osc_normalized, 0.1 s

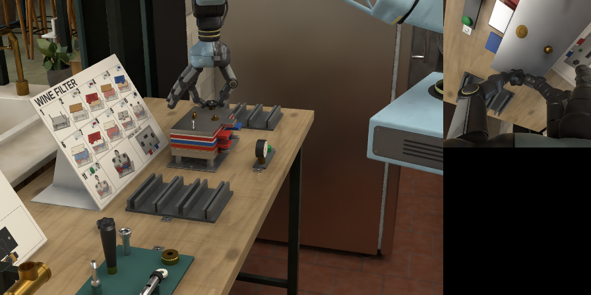R 781 -104 134, 0 0 -100, 70 71 0, 28, tips 0 -28 175, 30 116 164, 0 24 177, -30 114 166. Camera -209 1205 684, 54 -74 -39, -81 -58 -2

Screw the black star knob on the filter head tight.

[0.000, -0.006, 0.000, 0.002, -0.002, -0.256, 0.82, 0.000, 0.000, 0.000, 0.000, -0.015, 0.004, 0.000, 0.000, 0.000, 0.000, -0.019, 0.007]
